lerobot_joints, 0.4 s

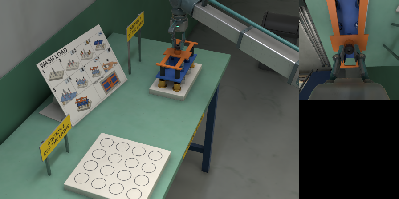R joints 30 98 226 226 -1 -98 -114, 833 -448 169, 0 -1 -100, 100 -9 0, 26. Torso joints 653. Base. Camera 464 1264 1138, 23 -77 -59, -96 -28 0
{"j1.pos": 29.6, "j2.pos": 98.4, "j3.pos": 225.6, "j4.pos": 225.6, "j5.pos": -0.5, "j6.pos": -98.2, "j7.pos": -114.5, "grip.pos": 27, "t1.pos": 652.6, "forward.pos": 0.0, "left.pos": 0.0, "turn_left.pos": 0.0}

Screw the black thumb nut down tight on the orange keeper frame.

{"j1.pos": 29.7, "j2.pos": 98.4, "j3.pos": 225.5, "j4.pos": 225.5, "j5.pos": -0.1, "j6.pos": -98.0, "j7.pos": -52.9, "grip.pos": 0, "t1.pos": 652.5, "forward.pos": 0.0, "left.pos": 0.0, "turn_left.pos": 0.0}
